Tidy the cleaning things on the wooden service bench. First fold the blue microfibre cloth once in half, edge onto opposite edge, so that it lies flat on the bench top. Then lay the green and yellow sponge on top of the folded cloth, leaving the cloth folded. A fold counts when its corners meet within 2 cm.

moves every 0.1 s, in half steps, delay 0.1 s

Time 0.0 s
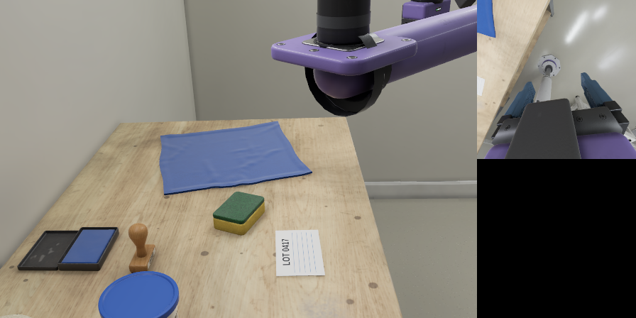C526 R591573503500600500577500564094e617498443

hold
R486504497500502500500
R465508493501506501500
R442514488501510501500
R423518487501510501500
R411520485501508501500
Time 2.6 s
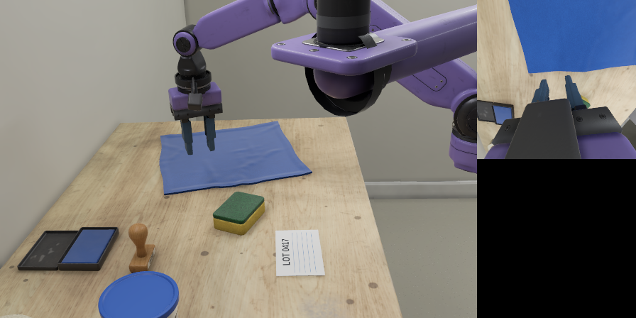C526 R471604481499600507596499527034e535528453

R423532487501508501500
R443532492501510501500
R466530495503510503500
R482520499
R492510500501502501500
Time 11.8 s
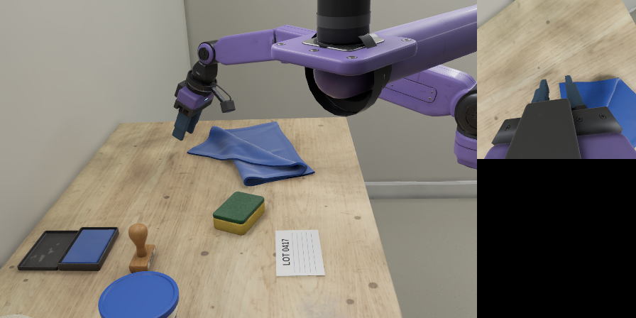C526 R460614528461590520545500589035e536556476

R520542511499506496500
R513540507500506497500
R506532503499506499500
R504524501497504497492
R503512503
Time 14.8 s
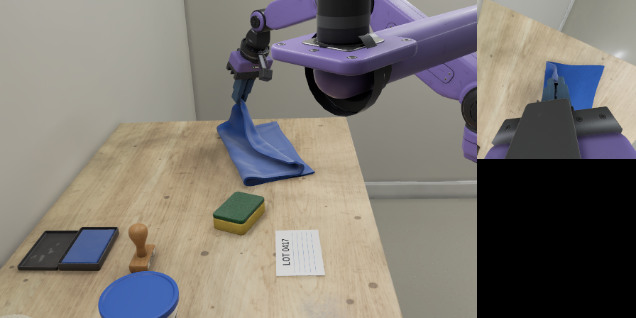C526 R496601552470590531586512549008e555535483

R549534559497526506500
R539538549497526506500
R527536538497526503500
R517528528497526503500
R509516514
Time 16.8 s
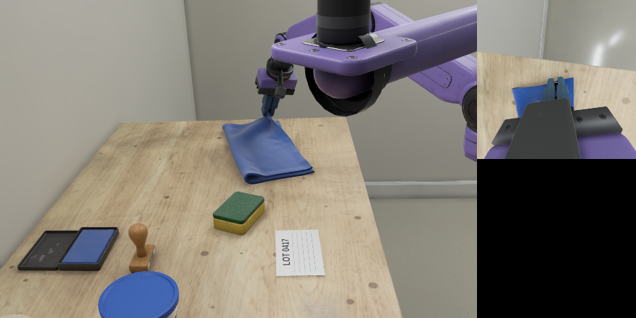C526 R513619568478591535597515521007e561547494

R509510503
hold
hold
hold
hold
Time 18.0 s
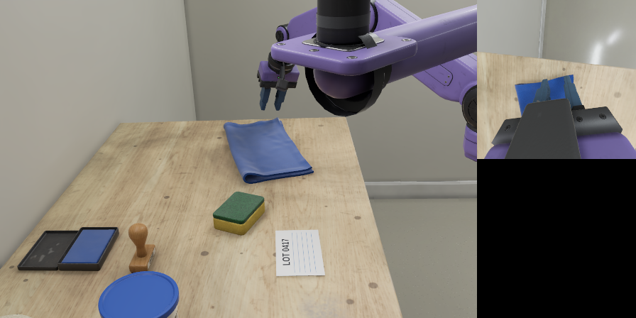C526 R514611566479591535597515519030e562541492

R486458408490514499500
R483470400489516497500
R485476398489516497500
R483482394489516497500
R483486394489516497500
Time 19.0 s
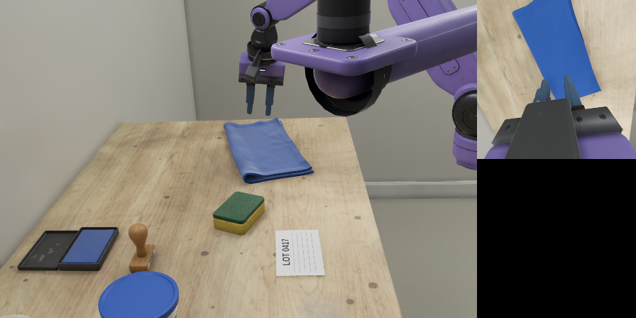C526 R505596512491597522599512489030e558513460

R483498394489516497540
R485498396489516497528
R482500393489516497500
R482502393489516497500
R480504394490516499500
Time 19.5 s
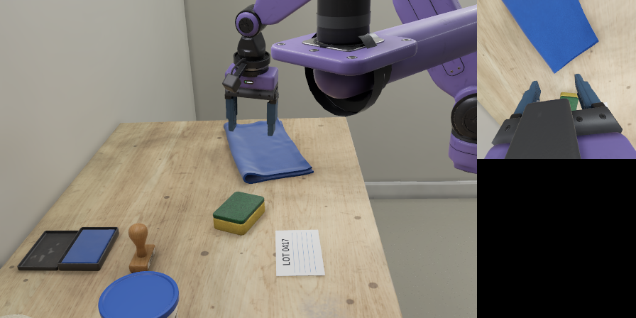C526 R500596482496599513596508473070e556508447

R482506396490516499500
R483508400489516497500
R486514411489516497500
R488518427490514499500
R491522452493510499500
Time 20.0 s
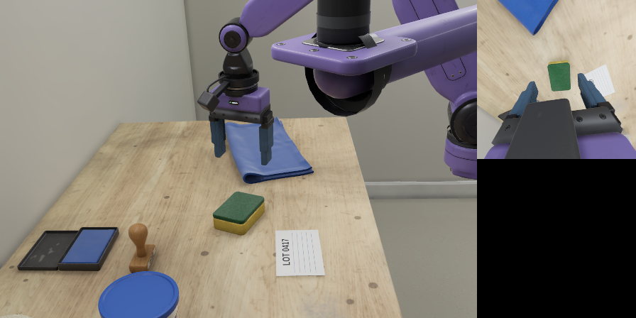C526 R496598454499600504590503457081e552507435

R495526473496506499500
R498518487497504500500
R499508496
hold
hold
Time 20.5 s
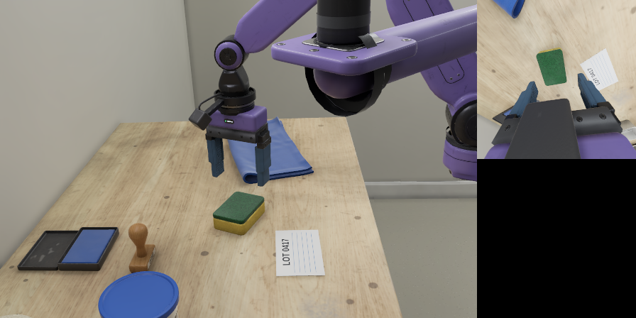C526 R494603446500600500588500452081e549508433

hold
R496520504
R490540507
R490554507
R493562504
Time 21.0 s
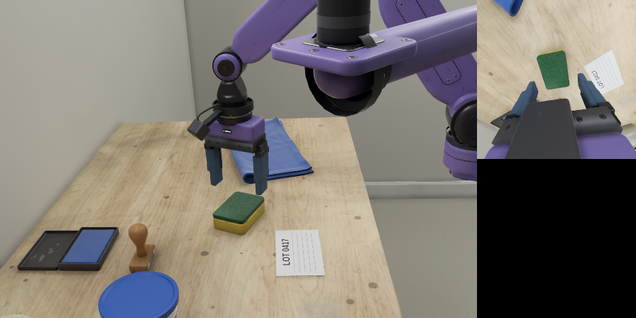C526 R493609447500600500588500452081e546510434

R497558503
R500548500
R500536500
R500526500
R500512500
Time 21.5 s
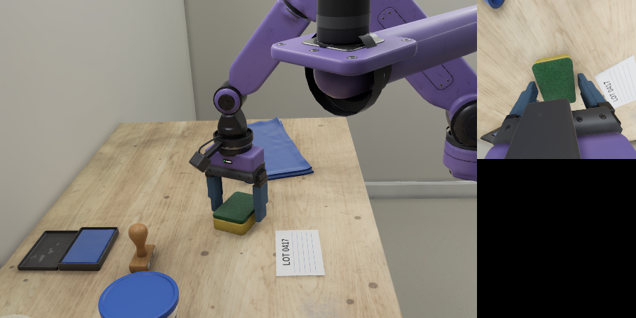C526 R492623448500600500588500452081e538517436

hold
hold
R500500500500500500470
hold
hold
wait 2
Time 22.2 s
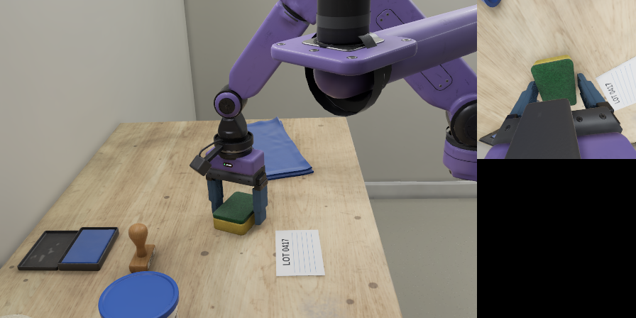C526 R492623448500600500588500452054e537517436

hold
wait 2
R500482503500500500497
R502464510500498500500
R506456534500490500500
R512458559500482500500
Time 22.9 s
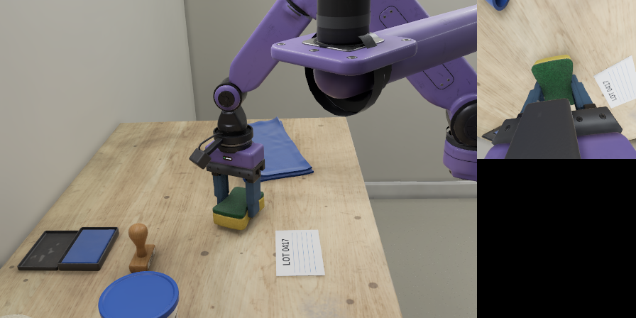C526 R493619449500600500588500453053e540515436

R515468582500478500497
R517478595499478499500
R518486599499478499497
R518492599500478500500
R518496599501478501497
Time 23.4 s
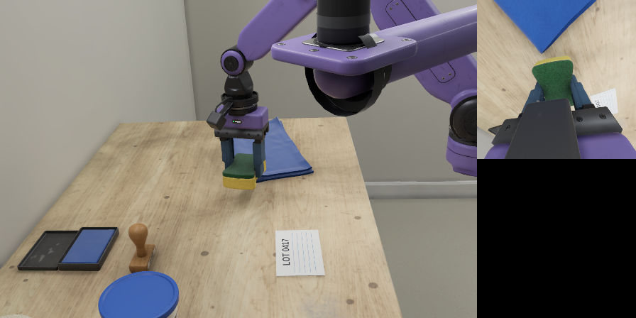C526 R497611474500600499596500473051e547515451

R519498600501478501500
R519500600501480499497
R517502600501480499500
R517506600500478500497
R518510599500478500500
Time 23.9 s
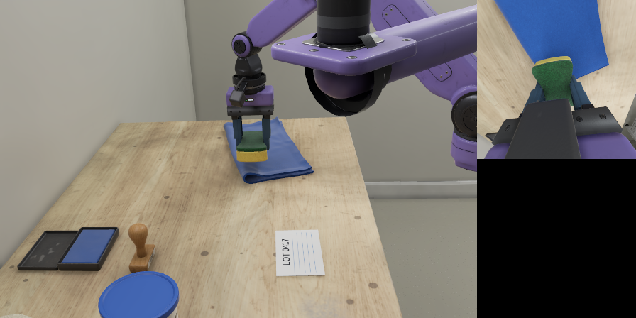C526 R502611502500600500600500493048e549523467

R517514592501478501497
R516518583501478501500
R511524566500478500497
R509530548500480500500
R505530527501488501500
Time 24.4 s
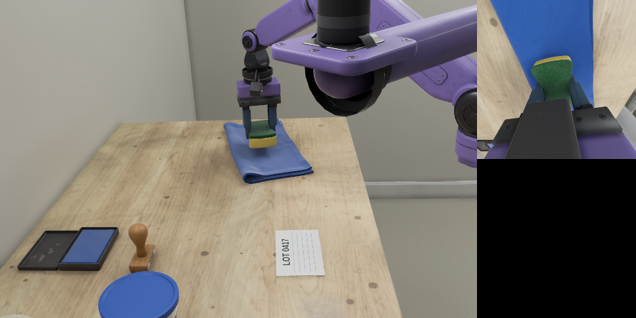C526 R506616524500600499599500515047e550536480

R500524511501496501539
R499514501
hold
hold
hold
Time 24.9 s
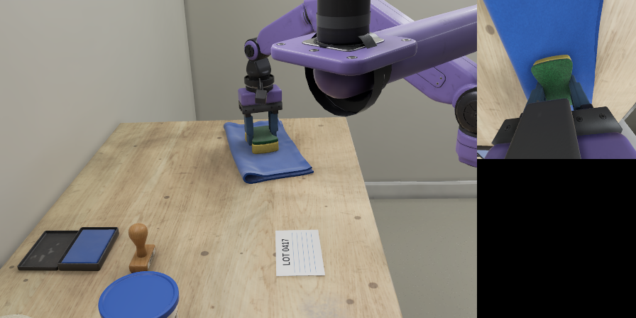C526 R507621527500600500598500518047e550538481

hold
hold
hold
hold
hold
R500478500
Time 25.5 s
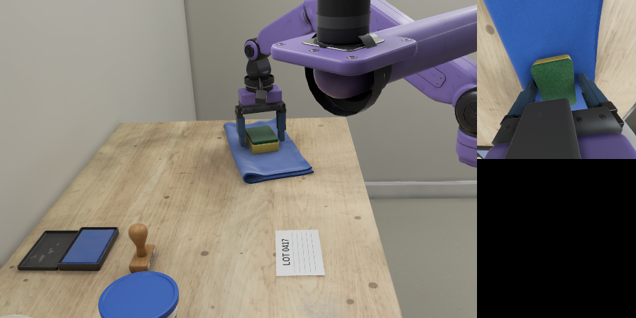C526 R507621527500600500598500518086e550538481

R500456500
R501438501
R504428501
R510420501
R513418501
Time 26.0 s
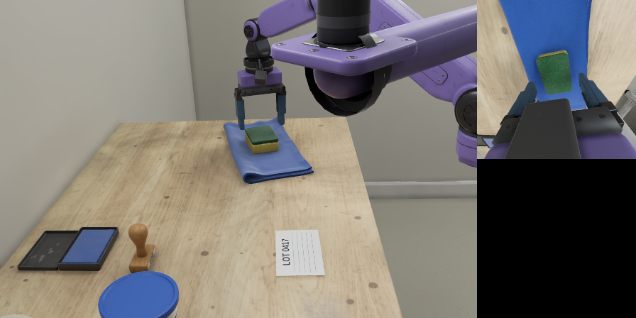C526 R507608527500600500598500518086e552533479

R513424504
R513436504
R511450503
R510460501
R506478500
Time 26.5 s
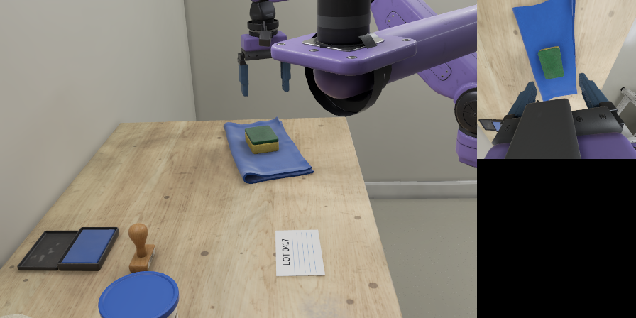C526 R511587528500600500598501518086e556526477

hold
hold
hold
hold
hold
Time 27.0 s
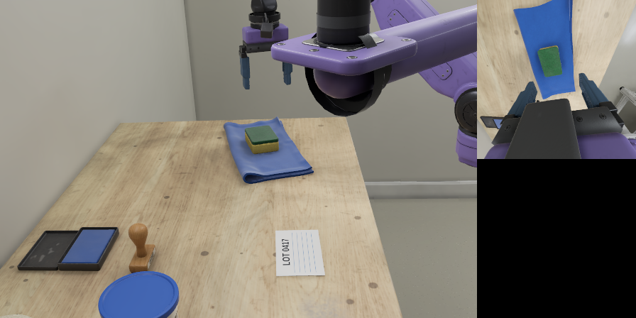C526 R511586528500600500598500518086e556526477

hold
hold
hold
hold
hold
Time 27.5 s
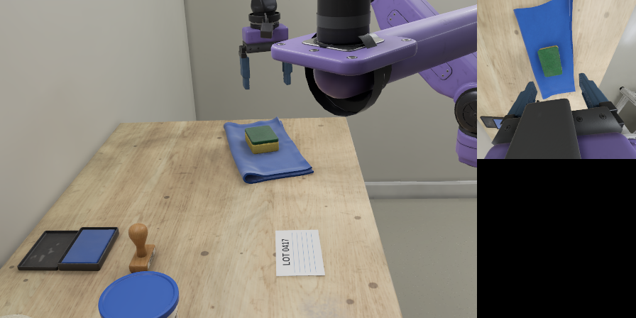C526 R511586528500600500598500518086e556526477

done
